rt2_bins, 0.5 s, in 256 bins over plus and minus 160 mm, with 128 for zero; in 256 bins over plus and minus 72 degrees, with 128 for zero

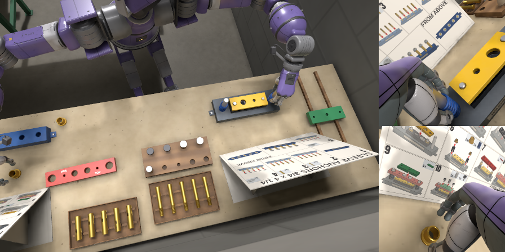R 404 -658 50, 0 0 -100, 77 -64 0, 50, tips 14 14 124, 24 79 125, 6 79 126, -10 40 66. L 532 403 74, 0 0 -100, -86 50 0, 25, tips 15 -25 124, 24 -65 125, 6 -65 125, -10 -43 55. Base. Camera 748 -120 920, -27 16 -95, 41 91 4

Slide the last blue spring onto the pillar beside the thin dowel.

0 128 128 128 128 128 128 123 128 128 128 128 128 128 128 128 128 128 128 128 128 128 128 128 128 128 228 127 131 129 128 127 129 127 126 129 128 128 128 128 128 128
